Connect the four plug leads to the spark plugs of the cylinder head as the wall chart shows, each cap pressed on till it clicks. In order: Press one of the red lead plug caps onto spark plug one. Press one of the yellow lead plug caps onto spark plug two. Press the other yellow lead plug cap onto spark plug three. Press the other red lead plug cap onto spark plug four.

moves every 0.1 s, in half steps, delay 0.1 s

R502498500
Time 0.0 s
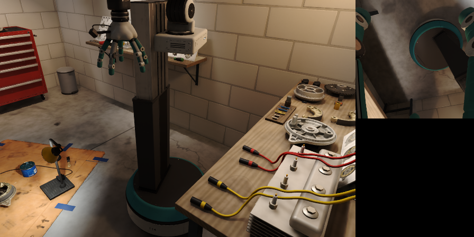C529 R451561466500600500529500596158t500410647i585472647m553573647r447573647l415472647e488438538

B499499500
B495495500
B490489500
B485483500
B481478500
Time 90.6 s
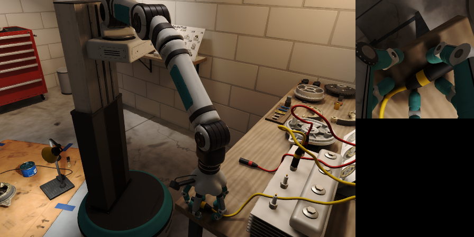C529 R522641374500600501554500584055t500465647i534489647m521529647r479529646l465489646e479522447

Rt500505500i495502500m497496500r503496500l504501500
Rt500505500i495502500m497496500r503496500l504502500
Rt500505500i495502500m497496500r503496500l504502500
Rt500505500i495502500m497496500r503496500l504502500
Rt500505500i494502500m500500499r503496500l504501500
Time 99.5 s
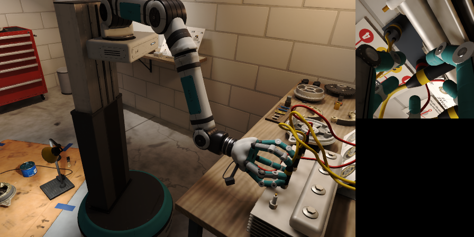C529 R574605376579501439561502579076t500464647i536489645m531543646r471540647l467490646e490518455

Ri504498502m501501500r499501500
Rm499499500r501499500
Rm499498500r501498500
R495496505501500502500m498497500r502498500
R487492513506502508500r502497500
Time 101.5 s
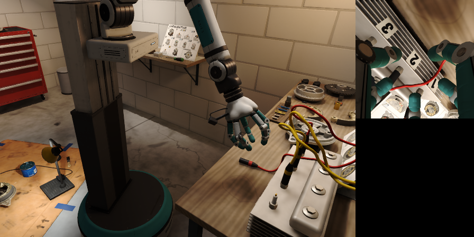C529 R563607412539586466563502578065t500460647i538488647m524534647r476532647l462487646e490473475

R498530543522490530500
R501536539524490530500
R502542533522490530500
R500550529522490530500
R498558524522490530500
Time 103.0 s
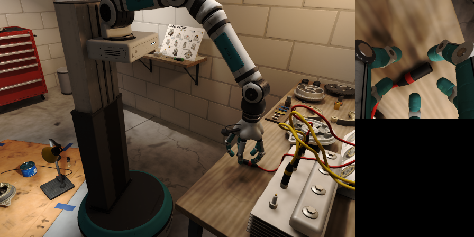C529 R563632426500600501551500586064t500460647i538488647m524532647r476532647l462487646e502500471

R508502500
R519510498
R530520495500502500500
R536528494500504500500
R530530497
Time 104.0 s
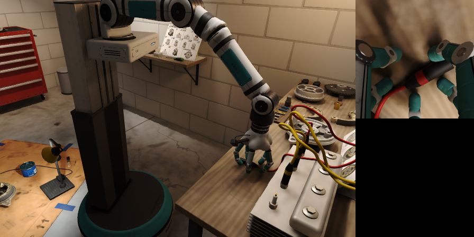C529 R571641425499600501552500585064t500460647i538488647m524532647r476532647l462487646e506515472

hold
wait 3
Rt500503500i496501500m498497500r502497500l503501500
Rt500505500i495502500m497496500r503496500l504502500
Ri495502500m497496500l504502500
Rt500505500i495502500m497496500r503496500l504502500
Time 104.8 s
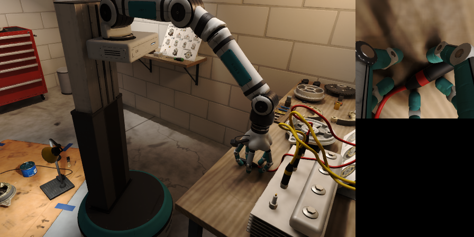C529 R571641425500600501552500585058t500464647i535489647m522530647r478530647l465488646e506515472

Rt500505500i495502500m497496500r503496500l504501500
Rt500505500i494502500m497496500r503496500l504501500
Rt500505500i494501500m497496500r503496500l504501500
Rt500505500i494501500m497496500r503496500l504501500
Rt500505500i494502500m497496500r503496500l504501500
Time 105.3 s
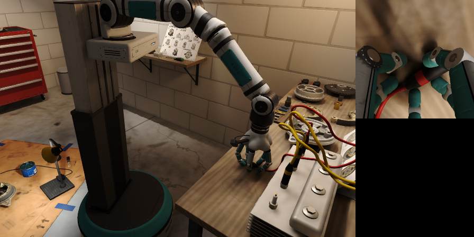C529 R571641425500600501552500585043t500472647i527491647m518524647r483524647l471490646e506515472

Rt500505500i494503499m500500499r503496500l504501500
Rt500505500i494503499m501501500r503496500l504502500
Rt500505500i494503499r501500500l504502500
Rt500505500i494503500l504502500
R498498501t500505500i495503500l505501500
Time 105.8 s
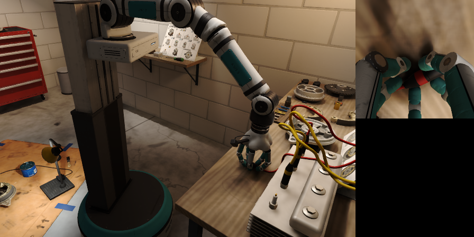C529 R571641425500600501552500585036t500479647i520493647m518525647r485522647l476493647e506515472

Rt500505500i494503499l505501500
Rt500505500i493503499l505501500
Rt500505500i493503499l505502500
Rt500505500i493503499l505502500
Rt500505500i493504499l505502500
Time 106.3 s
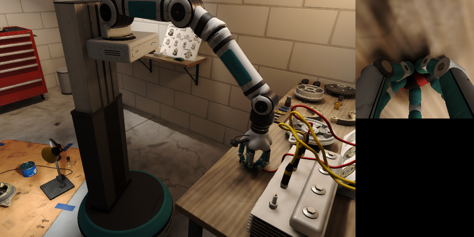C529 R571641425500600501552500585032t500487647i514494648m517526647r484522647l483495647e506515472

Rt500505500i493504499l505502500
Rt500505500i492505499l506502500
Rt500506499i490505500l501500499
Rt500504498i488506497m498494498r503495498l505502497
Rt500513491i478509483m489483491r511483490l518506488
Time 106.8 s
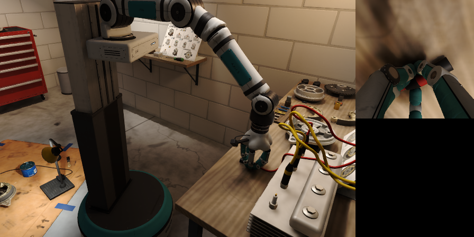C529 R571641425500600501552500585030t500491648i511495652m518527647r484524647l486496647e506515472

Rt500523482i465513466m481471480r519472479l531510476
Rt500527478i459515456m477466473r523466471l536511468
Rl535511468
Rt500524480i460514459m483467476r521467472l535511468
Ri460514458m483467475r521467471l535511466
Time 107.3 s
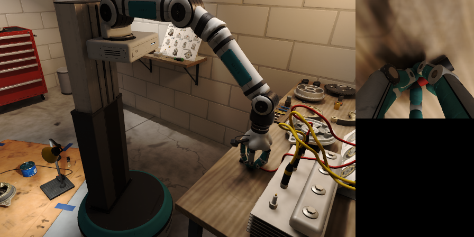C529 R571641425500600501552500585020t500496644i509496649m511523644r488520645l490497645e506515472

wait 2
Rm484466475
R498486501l535511467
R498462500r520466471
R496430499497502495500m484466475
R494404499494504492500m485466475
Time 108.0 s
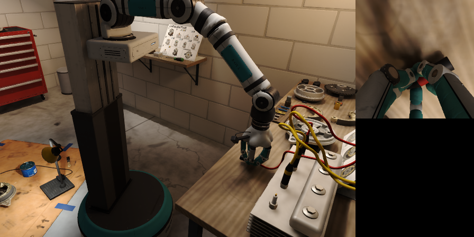C529 R571634425501600500553500585020t500496644i509495648m512523644r488520645l491497645e505507472

R493390494491504488500
R492386492489504485500
R489386487488506483500i460515459r519466471
R484390480485508478500
R481392477483510476500
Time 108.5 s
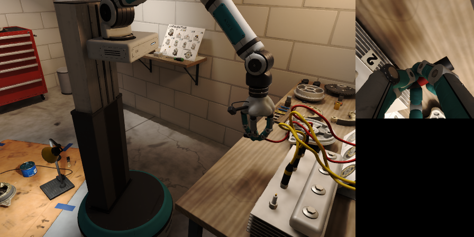C529 R569603421517598487557501582020t500496644i509495648m512523644r488520645l491497645e495477477

R479394477483510476500m486465476
R477400476481510475500
R477410474482512473500
R476420470482512471500
R474430463480512473500m487465475
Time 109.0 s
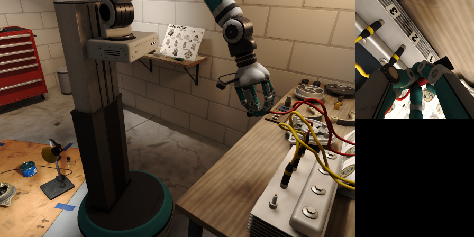C529 R564577413538587468566499575019t500495644i509495649m512522644r488520645l491497645e480457484

R473438459480514473500t500525479r518465471
R472446452480514473500
R470456446479514475500i460516459
R467468439477512474500
R469482431475510476500m488465475
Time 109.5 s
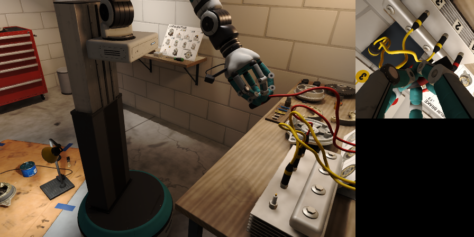C529 R557563399552567447574495567019t500495644i509495649m512522644r488520645l491497645e472451484

R472496426472504477500r517465471
R474512424470500479500
R480530426470498479500
R489546425472494477500m488464475
R497560425473492475500
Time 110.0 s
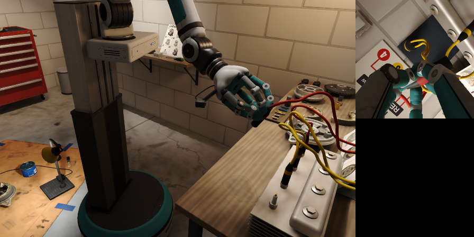C529 R552568377564539434573498569019t500495644i509495649m512522644r488520645l491497645e474463469

R504568431475490474500i460517459
R512572441477488474500
R516572450477488476500m489464476r516465472
R520572459477488476500
R523566471480488481500
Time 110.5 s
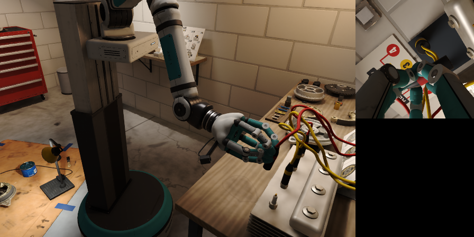C529 R556586361577508436564498577019t500495644i509495649m512522645r489520645l491497645e478497450

R521556478485492486500r515465472
R515538487490496491500
R509518496
hold
Ri461518459
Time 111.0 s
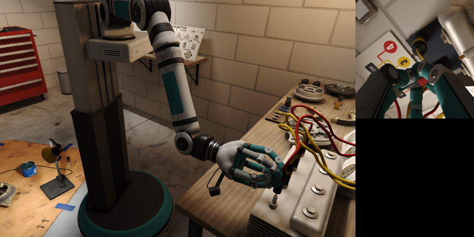C529 R560595357579498439561500580019t500495644i509495649m512522645r488520645l491496645e479515447

Rm490464476
R500500502r514465472
R499502504500500498500m490463475
R501510506
R501522504m491463475
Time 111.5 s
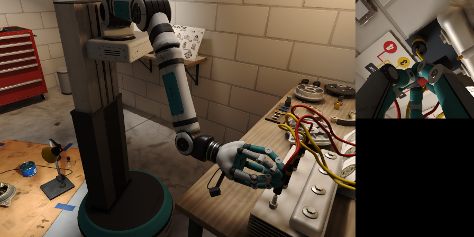C529 R560597357579498439561499579019t500495644i509495649m513522645r488519645l491496645e479516447

R501530504
R501532504
R499530504r513464472
R500530502502502500500
R500530502i461519459
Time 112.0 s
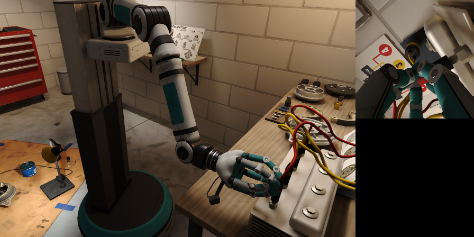C529 R560604357579497439561499579019t500495644i509495648m512522644r488519645l490496645e479524447

R499532504502500500500m492463476
hold
R499512504
R501506504i459516458m481469474r521469472
R501498504
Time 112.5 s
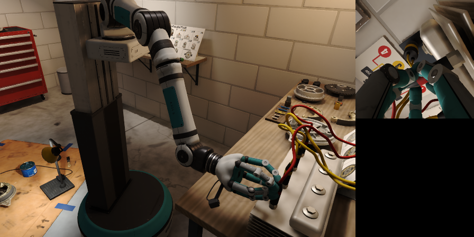C529 R560606358579497439561499579019t500495644i509494648m512522644r488519645l490496645e479526447

R501494504
R501494504r520468472
hold
Rr519467472
Rm482468474
Rt500515490i474510480m489480488r511480487l522507484
Rt500501499i497501499m499498499r501498499l502501499
Rt500499500i501500500m500501500r500501500l499500500
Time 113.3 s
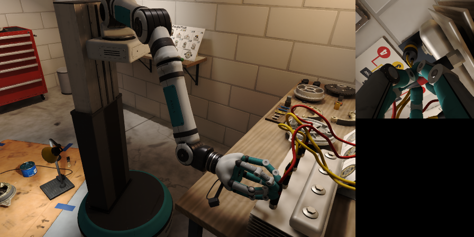C529 R560606358579498439561499579019t500495644i510494649m512522644r489520645l490497645e480525447

R501494502
Rt500500499i500501499m500501500r499500500l500500499
Rt500500499i500501499m501500500r499500500
Rt500497499i503500498m503503500r497503500l498499499
Rt500488501i509500497m508507501r492507500l492497500
Rt500483502i516499496m513512501r489510501l488496501
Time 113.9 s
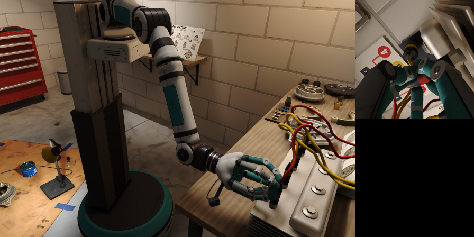C529 R560605358579498439561499579030t500489644i514492648m515526645r486524645l485495645e480525447

Rt500481502i521498495m512511501r489510501l486496501
Rt500484501i523497496m509510501r491510501l486496501
Rt500486501i523496497m507509501r492509501l487496501
Rt500488500i520496499m506508500r493508500l489496500
Ri517496501m504505500r496505500
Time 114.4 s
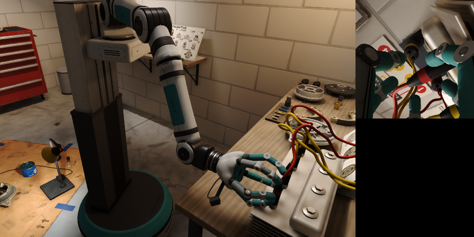C529 R561604358579498439561499579073t500464647i537489641m529541647r472538647l466489647e480524447

Ri515497502m502502500r499502500
Rt500499500i513497503m500499500r501500500
Ri512497503m499498500r501498500
Ri511497503r501498500
Ri510498503m498498500r502497500
Ri509498503m498497500
Ri508499503m498497500r502497500
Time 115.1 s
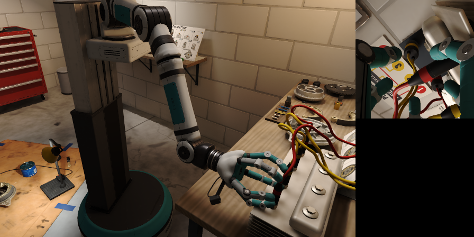C529 R561604358579499439561499579076t500460646i542487646m530541646r472538647l462488646e480523448

Ri506499502m498497500
Rm498497500r502497500
Ri504499500r502497500
Ri504500500m498497500r502497500
Ri504500500r502498500
Ri504500500m498497500
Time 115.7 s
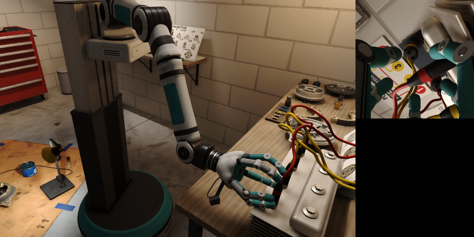C529 R561605358579499439561499579068t500460646i541487648m526536646r476533647l462488646e480524447

R495504503i503500500m498497500r501499500
R493502504502500500500m498497500
R486500509505500505500i503500500
R475496519512500511500
R460490530520500521500
R448484539523498526500i497500499
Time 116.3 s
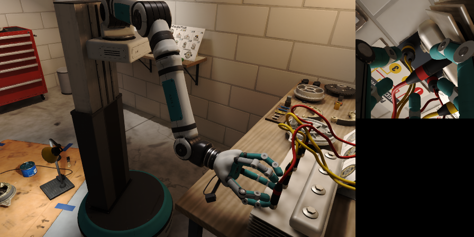C529 R557605360579509439561498579064t500460646i542487647m524533646r477532647l462487646e478512447

R442480548524498528500
R437480551524500530500i496500499
R430480554521500532500
R435482551518498529500
R450486540515498522500
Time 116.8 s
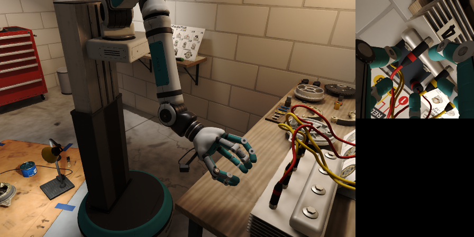C529 R540602374572542444562498579064t500460646i539487646m524533646r477532647l462487646e471484452

R465490527509500514500
R483494512504500507500
hold
R500498502
hold
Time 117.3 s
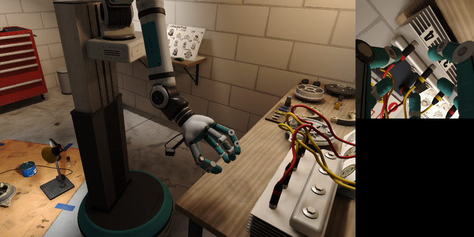C529 R534601378568552448562499579064t500460646i538487646m524533646r477532647l462487646e469479454

hold
hold
hold
hold
hold
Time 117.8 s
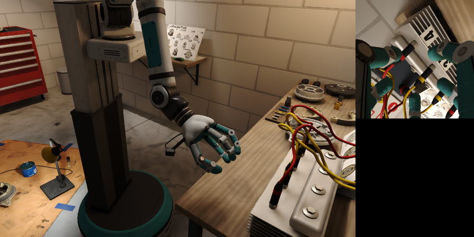C529 R534601378568552448562499579064t500460646i538487646m524533646r477532647l462487646e469479454

hold
hold
hold
hold
hold
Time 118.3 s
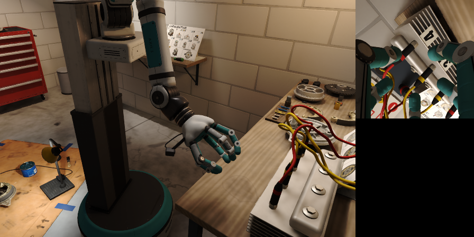C529 R534601378568552448562499579064t500460646i538487646m524533646r477532647l462487646e469479454

done
